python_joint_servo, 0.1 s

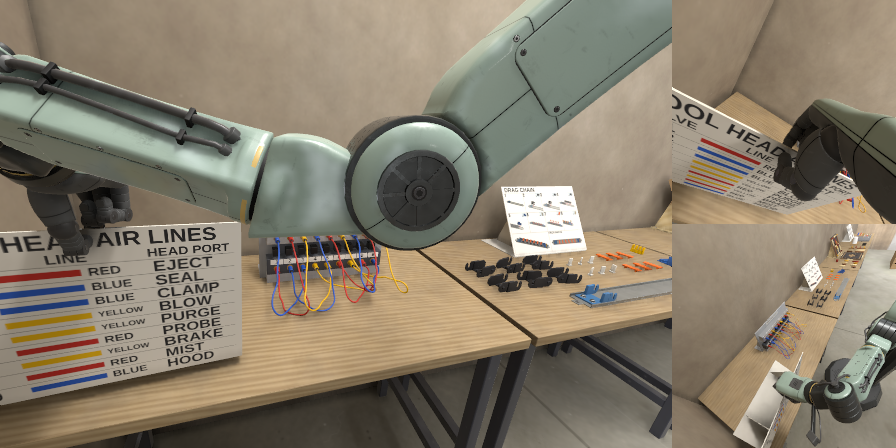R joints -28 37 67 -48 -90 73, 752 180 300, 17 -14 -98, 61 -76 22, 0, tips 22 45 128, 25 63 131, 8 53 77, -13 51 69. Torso joints 831. Base. Camera 263 386 491, 41 -85 -32, -89 -45 6
arm.servo_j([-0.495, 0.654, 1.174, -0.836, -1.570, 1.280])
arm.gripper.move(0.000)
arm.move_thumb(0.022, 0.045, 0.128)
arm.move_index(0.025, 0.063, 0.131)
arm.move_middle(0.008, 0.053, 0.077)
arm.move_ring(-0.013, 0.051, 0.069)
torso.move(0.831)
base.move(0.000, 0.000, 0.000)

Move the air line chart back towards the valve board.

arm.servo_j([-0.523, 0.655, 1.288, -0.870, -1.714, 1.243])
arm.move_thumb(0.024, 0.056, 0.123)
arm.move_index(0.027, 0.052, 0.125)
arm.move_middle(0.008, 0.054, 0.076)
arm.move_ring(-0.013, 0.052, 0.067)
